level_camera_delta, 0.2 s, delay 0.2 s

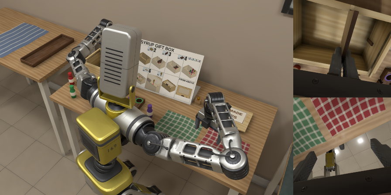R 273 959 814, 0 100 0, 68 0 -73, 110. L -240 985 1499, 0 100 0, 86 0 -51, 5. Base. Camera 1150, 0 67 74, 100 0 0

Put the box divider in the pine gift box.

R500500500 L500519500500500500495 B500500500
